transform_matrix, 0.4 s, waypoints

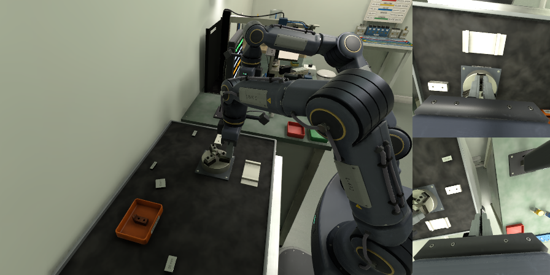R 551 -132 1126, 0 0 -100, 16 -99 0, 4. L 490 96 1032, 0 0 -100, -28 96 0, 7. Base. Camera 260 633 1530, 41 -68 -60, -85 -53 3
right matrix: 0.987 0.160 -0.002 0.551 0.160 -0.987 0.000 -0.132 -0.002 0.000 -1.000 1.126; gripper: 0.004
left matrix: -0.961 -0.276 -0.004 0.490 -0.276 0.961 0.001 0.096 0.003 0.002 -1.000 1.032; gripper: 0.007
base: 0.000 0.000 0.000

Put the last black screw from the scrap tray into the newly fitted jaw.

right matrix: 0.987 0.160 -0.002 0.551 0.160 -0.987 0.000 -0.132 -0.002 -0.001 -1.000 1.126; gripper: 0.000
left matrix: -0.961 -0.276 -0.003 0.491 -0.276 0.961 0.000 0.095 0.003 0.001 -1.000 1.031; gripper: 0.020
